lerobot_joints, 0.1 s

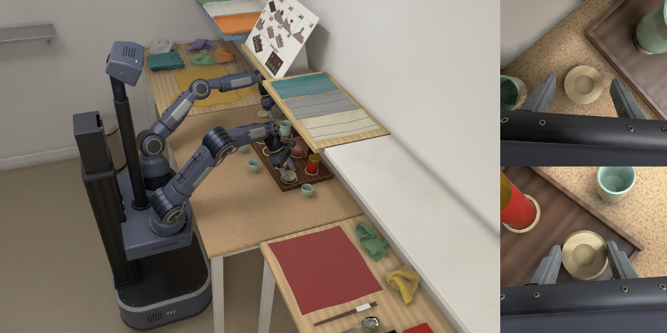R joints -19 39 4 79 -57 67 89, 600 -160 841, 37 -38 -85, -71 -70 1, 59. L joints 11 54 17 34 -14 75 -49, 713 260 847, 32 -31 -90, -70 -71 0, 72. Torso joints 314. Base. Camera -40 -1308 1993, 28 70 -65, 94 -34 3
{"right_j1.pos": -18.6, "right_j2.pos": 39.2, "right_j3.pos": 3.9, "right_j4.pos": 79.5, "right_j5.pos": -56.6, "right_j6.pos": 66.7, "right_j7.pos": 89.0, "right_grip.pos": 53, "left_j1.pos": 10.6, "left_j2.pos": 54.0, "left_j3.pos": 16.9, "left_j4.pos": 34.0, "left_j5.pos": -14.1, "left_j6.pos": 74.6, "left_j7.pos": -49.3, "left_grip.pos": 65, "t1.pos": 314.5, "forward.pos": 0.0, "left.pos": 0.0, "turn_left.pos": 0.0}

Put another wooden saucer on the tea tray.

{"right_j1.pos": -18.6, "right_j2.pos": 39.2, "right_j3.pos": 3.9, "right_j4.pos": 79.6, "right_j5.pos": -56.7, "right_j6.pos": 66.6, "right_j7.pos": 89.1, "right_grip.pos": 49, "left_j1.pos": 10.6, "left_j2.pos": 54.1, "left_j3.pos": 16.9, "left_j4.pos": 34.2, "left_j5.pos": -14.1, "left_j6.pos": 74.4, "left_j7.pos": -49.2, "left_grip.pos": 65, "t1.pos": 314.5, "forward.pos": 0.0, "left.pos": 0.0, "turn_left.pos": 0.0}
